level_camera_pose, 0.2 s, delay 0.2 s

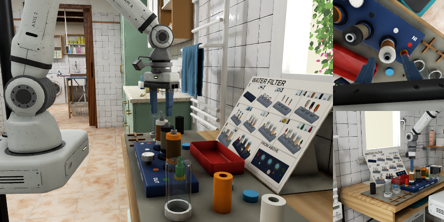R -16 144 798, 0 100 0, -74 0 67, 53. Base. Camera 309, 0 18 98, 100 0 0
R496536449500600500426500567053 B500500500

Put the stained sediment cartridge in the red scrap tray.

R496545449500600500426500567053
